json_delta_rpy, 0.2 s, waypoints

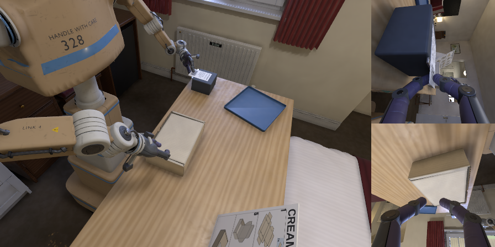R 464 -143 160, 19 61 -77, -95 30 0, 22, tips 0 -20 146, 0 19 147. L 329 453 77, 68 -73 -11, 7 -8 99, 0, tips 0 7 146, 0 -8 147. Base. Camera 672 -502 736, -24 64 -73, 91 42 7

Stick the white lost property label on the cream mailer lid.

{"right": {"position": {"x": 0.0, "y": 0.1, "z": 0.0}, "grip": 0.18, "thumb": {"thumb_x": 0.0, "thumb_y": -0.2, "thumb_z": 0.1}, "index": {"index_x": 0.0, "index_y": 0.4, "index_z": 0.1}}, "left": {"thumb": {"thumb_x": 0.0, "thumb_y": -2.4, "thumb_z": -0.2}, "index": {"index_x": 0.0, "index_y": 5.0, "index_z": -2.0}}, "base": {"forward": 0.1, "left": -0.1, "turn_left": 0.0}}
